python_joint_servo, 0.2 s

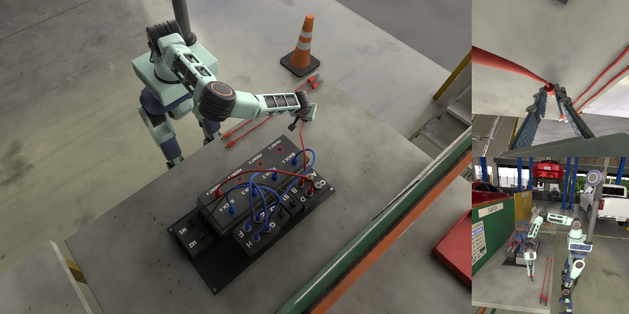R joints 12 83 62 98 116 -36 -54, 419 385 49, -16 47 -87, -87 -49 -11, 20. Torso joints 452. Base. Camera 881 -370 1161, -39 31 -87, 63 78 -1
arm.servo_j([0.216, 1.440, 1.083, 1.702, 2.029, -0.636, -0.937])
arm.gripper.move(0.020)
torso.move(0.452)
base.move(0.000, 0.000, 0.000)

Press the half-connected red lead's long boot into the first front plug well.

arm.servo_j([0.215, 1.388, 1.101, 1.732, 2.037, -0.664, -0.917])
arm.gripper.move(0.010)
